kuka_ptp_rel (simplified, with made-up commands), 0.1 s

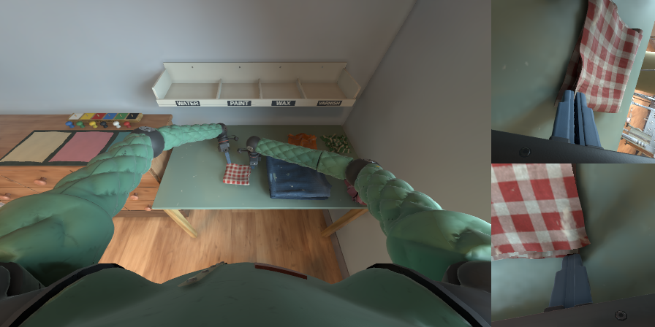R joints 52 25 -82 83 57 -77 -32, 766 -45 774, 0 0 -100, 100 0 0, 0. L joints 67 16 -105 46 123 -91 -61, 798 107 786, -68 -25 -69, -71 0 71, 2. Torso joints 869. Base. Head 0 52. Camera 143 0 1620, 61 0 -79, 0 -100 0

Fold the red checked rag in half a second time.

R: GRIP(0.3)
L: PTP_REL {A1 0.69, A2 -0.92, A3 -2.00, A4 -0.60, A5 0.41, A6 -0.33, A7 -0.65}
L: GRIP(1.1)
